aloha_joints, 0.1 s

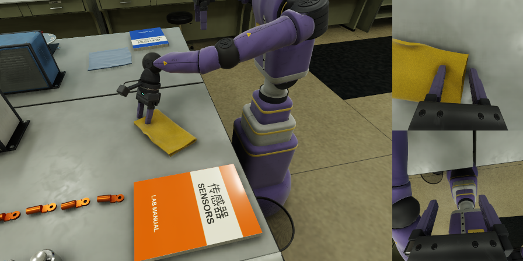R joints 108 9 -67 90 -78 114 -94, 327 22 261, 0 0 -100, 0 -100 0, 68. L joints 78 7 -71 34 42 -74 62, 550 147 18, 33 28 -90, 53 -84 -7, 38. Torso joints 305. Camera 487 756 495, -13 -72 -68, -98 20 -3
[1.360, 0.126, -1.245, 0.594, 0.737, -1.283, 1.074, 0.56, 1.892, 0.153, -1.171, 1.565, -1.353, 1.995, -1.643, 1.00, 0.305]

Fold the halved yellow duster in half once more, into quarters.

[1.355, 0.134, -1.243, 0.605, 0.738, -1.279, 1.079, 0.01, 1.892, 0.153, -1.171, 1.563, -1.353, 1.996, -1.644, 1.00, 0.305]
